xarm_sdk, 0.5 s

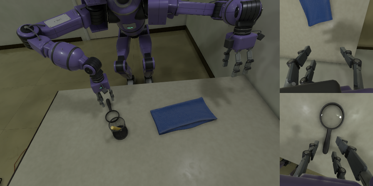R 577 -157 67, 0 1 -100, 30 -95 -1, 50. L 576 516 225, 17 3 -98, -96 -20 -18, 90. Camera 1144 108 702, -68 -8 -73, 1 99 -11
right.set_servo_cartesian([577.1, -156.7, 67.1, -179.5, 0.0, 17.7])
right.set_gripper_position(332)
left.set_servo_cartesian([575.6, 516.0, 225.0, -169.7, -0.2, -78.3])
left.set_gripper_position(596)

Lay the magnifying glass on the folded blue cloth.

right.set_servo_cartesian([576.0, -159.9, 45.1, -179.7, -0.1, 19.3])
left.set_servo_cartesian([575.7, 515.9, 224.7, -169.8, -0.1, -78.3])
